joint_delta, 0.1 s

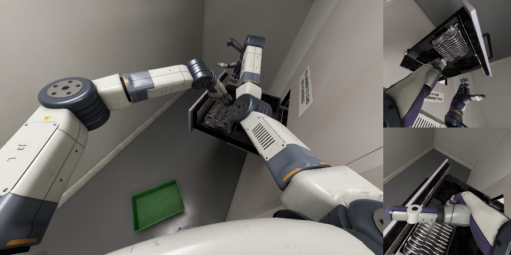R joints 75 6 29 43 -23 -86 20, 763 -382 1182, 0 33 -94, 77 -60 -22, 74, tips 112 -13 60, 21 77 125, 4 76 126, -13 77 122, -34 117 93. L joints 95 -3 -93 71 -110 38 54, 642 -262 1259, 74 -67 0, 21 23 95, 31, tips 56 -104 74, 27 -145 95, 4 -154 102, -18 -145 97, -40 -124 84. Torso joints 845. Head -12 48. Camera 126 -16 1554, 65 -14 -74, -21 -98 0

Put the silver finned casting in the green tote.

R502499506498495502498501t500500500i500500500r500500500l500500500 L501501500500501500499500t500500500i500500500m500500500r500501501l500500500 T472
